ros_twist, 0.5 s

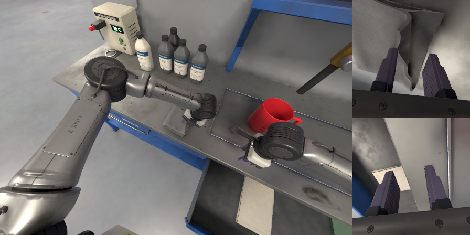R 410 -195 980, 0 2 -100, 98 -20 0, 38. L 510 59 923, 5 32 -95, -15 -93 -32, 38. Base. Head 20 59. Camera 223 23 1441, 48 17 -86, 33 -94 0

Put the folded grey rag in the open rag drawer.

right_twist: {linear: {x: 0.000, y: 0.000, z: 0.000}, angular: {x: 0.00, y: 0.00, z: 0.00}}
right_gripper: {position: 0.038}
left_twist: {linear: {x: -0.005, y: -0.034, z: 0.031}, angular: {x: -0.55, y: 0.08, z: 0.00}}
left_gripper: {position: 0.074}
cmd_vel: {linear: {x: 0.000, y: 0.000}, angular: {z: 0.000}}
head: {pan: 0.00, tilt: 0.00}
